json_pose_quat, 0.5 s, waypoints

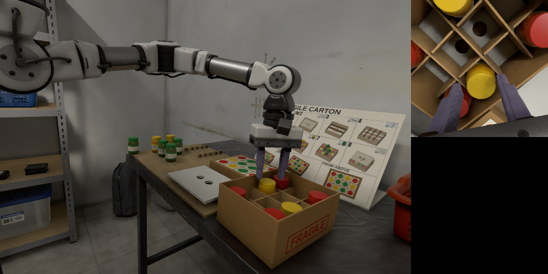R 720 -255 108, 0 0 -100, -85 53 0, 44. Base. Camera 300 -546 302, 58 79 -22, 81 -58 6
{"arm": {"position": [0.720, -0.255, 0.108], "rotation": [0.000, -0.484, 0.875, -0.001], "gripper": 0.044}, "base": [0.000, 0.000, 0.000]}

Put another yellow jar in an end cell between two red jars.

{"arm": {"position": [0.721, -0.219, 0.147], "rotation": [0.001, -0.473, 0.881, -0.001]}}
